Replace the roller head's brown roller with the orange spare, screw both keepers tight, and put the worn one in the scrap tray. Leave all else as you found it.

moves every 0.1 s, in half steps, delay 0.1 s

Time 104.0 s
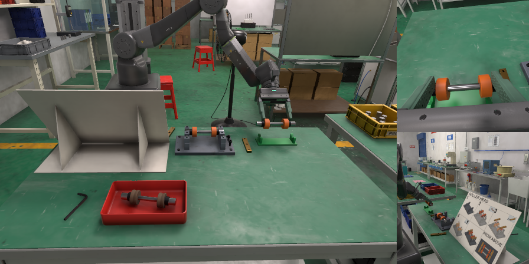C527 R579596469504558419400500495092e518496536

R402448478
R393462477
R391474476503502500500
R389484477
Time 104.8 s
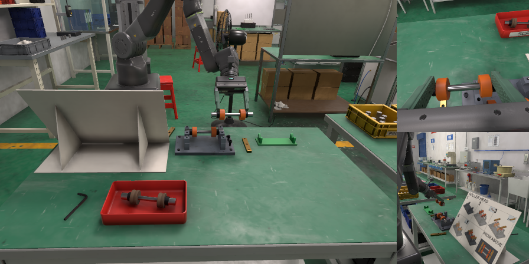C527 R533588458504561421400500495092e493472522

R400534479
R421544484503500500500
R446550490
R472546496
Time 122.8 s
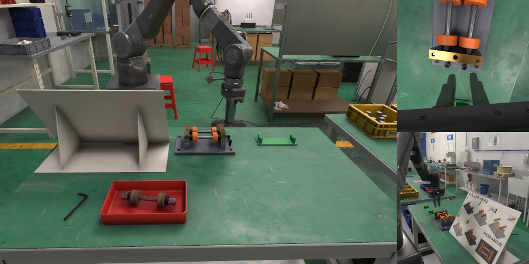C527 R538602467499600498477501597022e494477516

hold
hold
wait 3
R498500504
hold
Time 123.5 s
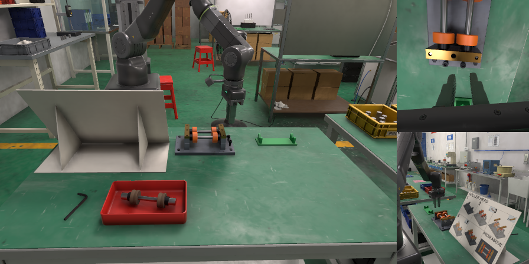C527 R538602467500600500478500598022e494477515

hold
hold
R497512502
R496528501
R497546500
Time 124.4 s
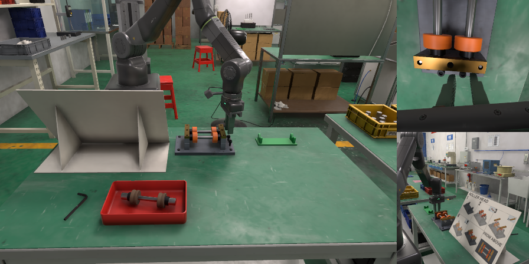C527 R538615467500600500478500598022e500485512

R498518501
R498508501
hold
hold
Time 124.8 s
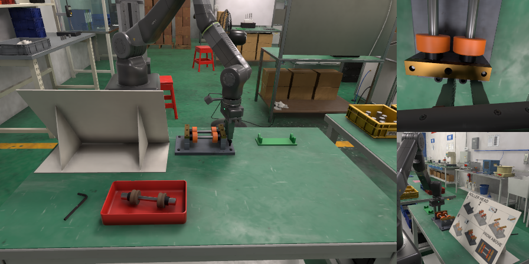C527 R538619467500600500478500598022e501487511

R498498501500500500478
hold
hold
hold
hold
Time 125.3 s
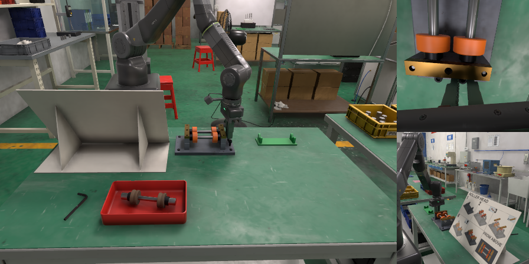C527 R538619467500600500478500598012e501487511

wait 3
R498484501
R497468502
R497448502
R498436501
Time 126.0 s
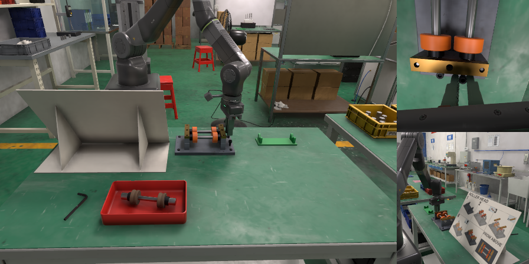C527 R538613467500600500478500598012e498483513

R496442501500496500500
R493458498500490500500
R483474490500474500500
R471486481500460500500
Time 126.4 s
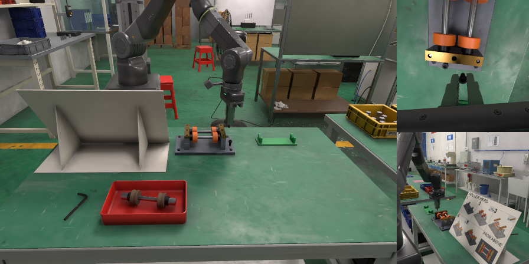C527 R537603466500600500469500595012e494477514

R467496479500456500500
R470504483500458500500
R480510490498474501500
R492514496498490501500
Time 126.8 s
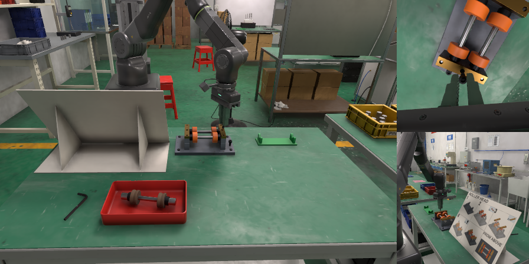C527 R531604462500600500443500582012e492477511

R498516501
R498516501
R498508501499500498500
hold
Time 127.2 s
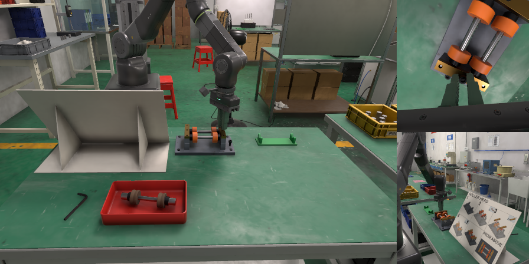C527 R531607462500600500442500582012e493478511

R498500501
hold
R498500501500508500500
R498500501500546500500
R498500501499588498500
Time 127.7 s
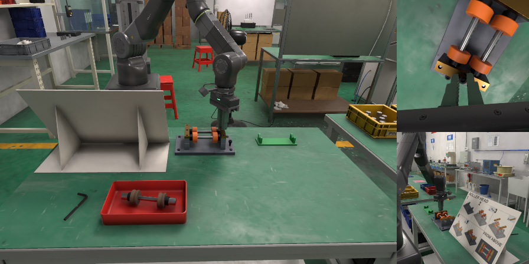C527 R531607462500600500455500589012e493478511

R498500501500606497500
R498500501502608499500
R498500501500610500500
R498500501500610500500
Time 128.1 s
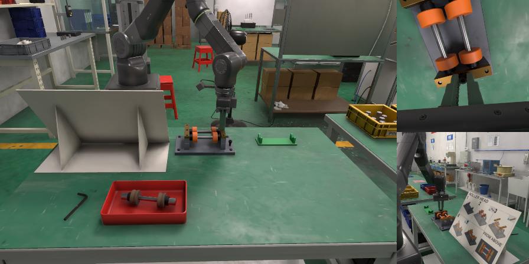C527 R531607462500600500535500594012e493478511

R498500501500608500500
R498500501500608500500
R498500501499610498500
R498500501499610498500
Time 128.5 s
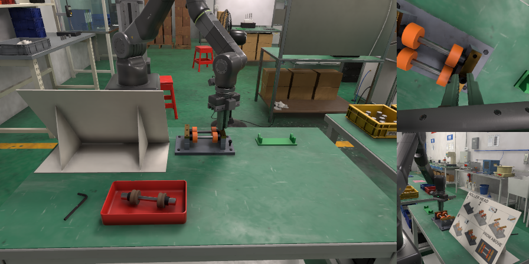C527 R531607462500600500593500538012e493478511

R498500501502608499500
R497500500502608499500
R497500500500610500500
R497500500500610500500
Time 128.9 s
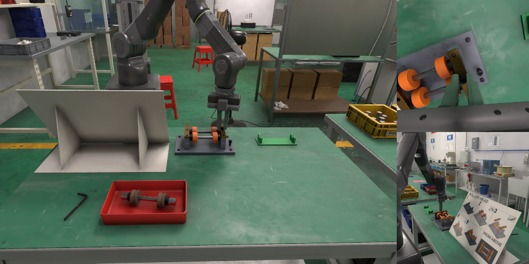C527 R531607462500600500590500457012e493479510

R498500501499610498500
R498500501499610498500
R498500501500608500500
R497500500500608500500
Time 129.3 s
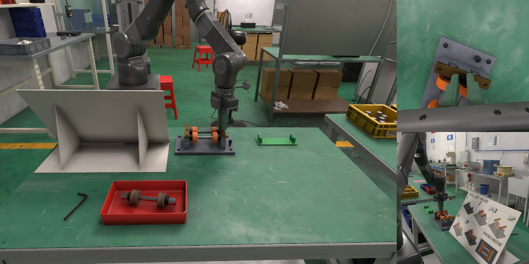C527 R531607462500600500529500404012e493478510

R497500500500610500500
R497500500500602500515
R498500501500562500508
R498500501500522500500
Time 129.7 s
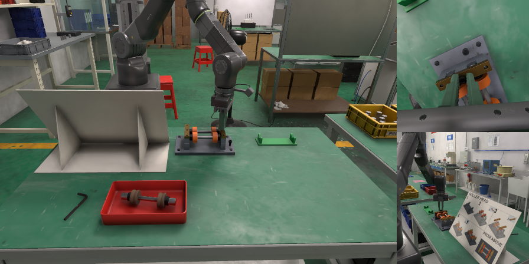C527 R531607462500600500462500407024e493479510

hold
hold
hold
R497498502500492500500
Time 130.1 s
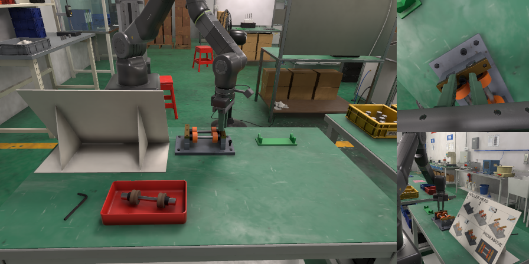C527 R531607462500600500461500408020e493479510

R497498502500460500500
R498498501499424498500
R498498501499408498500
R498498501500406500500
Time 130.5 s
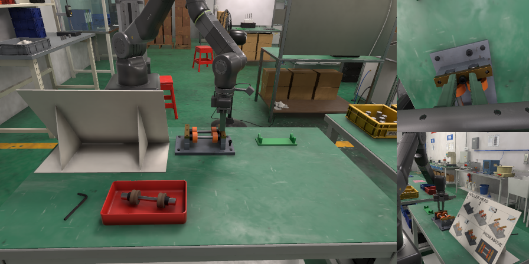C527 R531607462500600500508500400020e493479510

R498498501500406500500
R498498501500412500500
R497498502500446500500
R498498501500482500500
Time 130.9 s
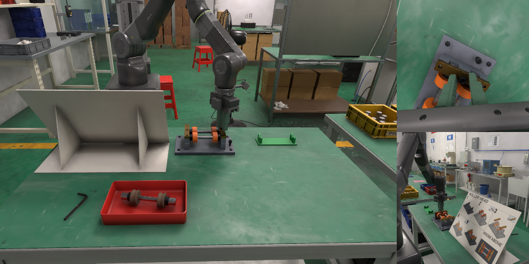C527 R531607462500600500562500421020e493479510

hold
R498498501500500500480
hold
hold
hold
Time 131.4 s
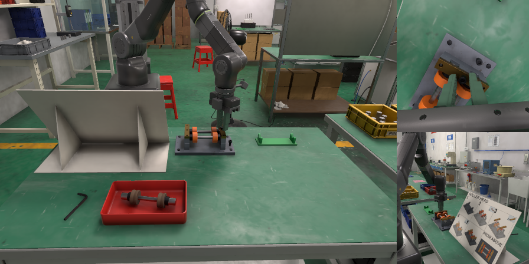C527 R531607462500600500563500422015e493479510

hold
hold
R498498501499506498500
R498498501499540498500
R498498501500576500500
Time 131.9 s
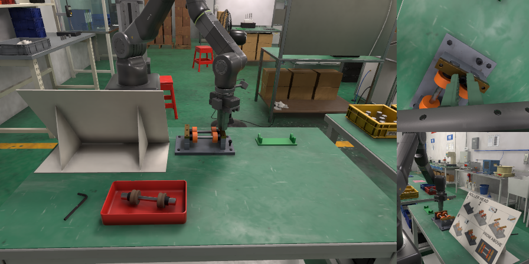C527 R531607462500600500558500419012e493479510

R498498501500592500500
R498498501500594500500
R498498501500594500500
R498498501500588500500
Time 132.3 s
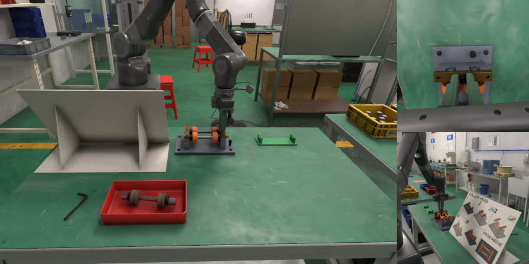C527 R531607462500600500493500400012e493479510

R498498501500554500500
R498498501500518500500
hold
hold
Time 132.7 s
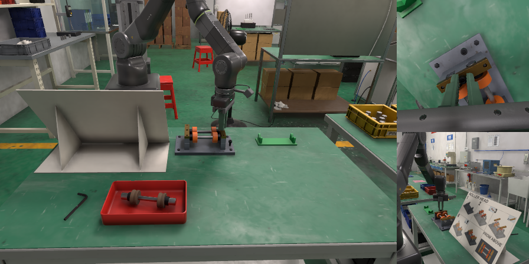C527 R531607462500600500461500408012e493479510

R498498501499500498515
R498498501499500498512
R498498501500500500500
hold
hold
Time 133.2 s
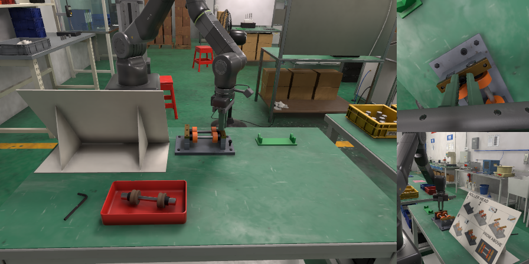C527 R531607462500600500461500408025e493479510

hold
R497490502
R497478502500498500500
R498474501500480500500
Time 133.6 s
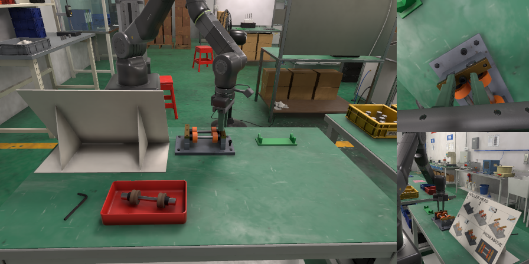C527 R531606462500600500461500408024e492477511

R500480500499452498503
R502488499499428498500
R503490498498412501500
R505492496498404501500
